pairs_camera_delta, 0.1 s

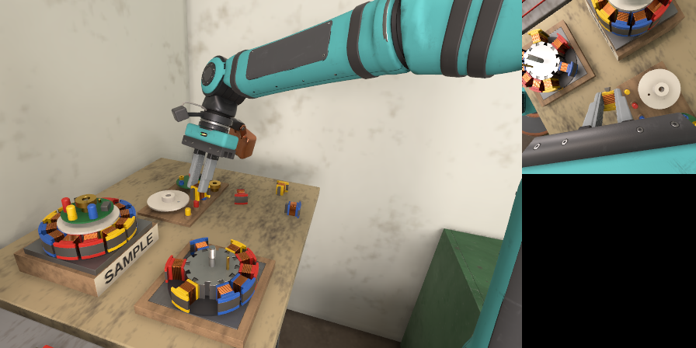R -134 23 647, -28 96 9, -82 -29 50, 20. Base. Camera 408, 6 -91 -42

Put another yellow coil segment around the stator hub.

position x=+25 y=+19 z=-42 rotation rx=+0.7 ry=-11.3 rz=-5.2 grip=-20 | base forward=+0 left=+0 turn_left=+0.0
